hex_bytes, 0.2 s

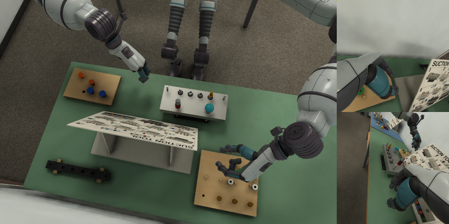R -157 872 515, 0 100 0, 73 0 -68, 32, tips 21 32 153, 34 84 155, 9 85 154. L 160 817 142, -70 61 38, 28 -25 92, 15, tips 22 -33 153, 23 -83 155, 9 -54 92. Base. Camera 1772, -3 93 36, 100 3 0

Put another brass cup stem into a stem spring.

800800800800800800BA58008008008008008008008008007C77597817EF6988E9E257FF7E5800800800800800800800800800800
